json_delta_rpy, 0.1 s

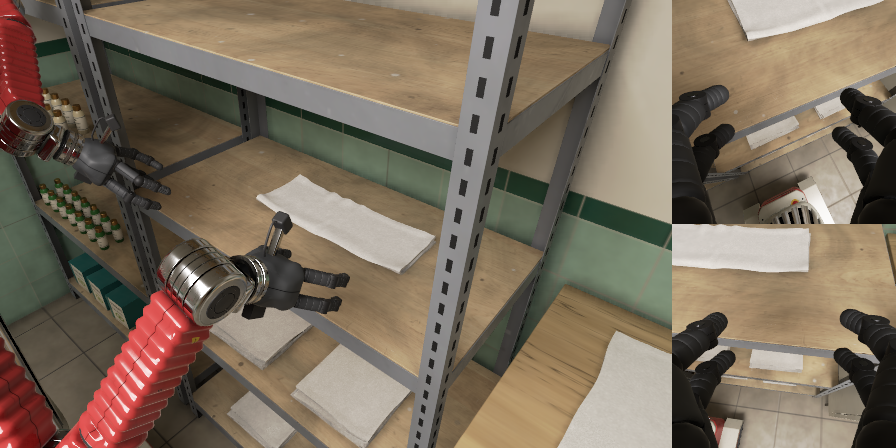R 424 -504 1093, 80 11 -58, 14 -99 0, 90, tips 18 -53 147, 18 53 147, -18 53 147, -18 -53 147. L 426 -84 1094, 69 -33 -64, -43 -91 0, 89, tips 18 53 147, 18 -52 147, -18 -52 147, -18 52 147. Camera 36 -890 1580, 62 53 -58, 65 -76 0

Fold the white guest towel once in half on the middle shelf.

{"done": true}
